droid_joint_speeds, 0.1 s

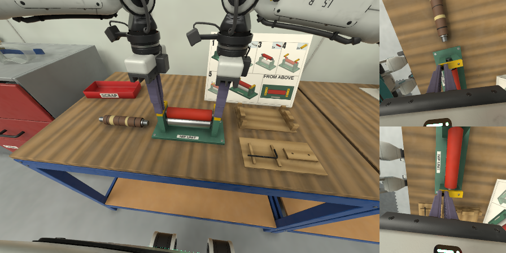R joints 113 18 -94 83 -69 96 -18, 467 -51 123, 0 0 -100, 99 -11 0, 8. L joints 124 29 -110 91 -61 88 140, 470 138 121, 0 0 -100, 99 -10 0, 9. Torso joints 204. Base. Head 6 46. Camera 150 8 375, 69 7 -72, 10 -100 0

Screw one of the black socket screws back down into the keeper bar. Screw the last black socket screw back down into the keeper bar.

[0.12, -0.01, -0.19, -0.03, 0.17, -0.12, 1.98, 1.00, -0.22, 0.03, 0.30, -0.05, -0.17, 0.20, -1.96, 1.00, -0.001, 0.000, 0.000, 0.00, 0.00, 0.00]
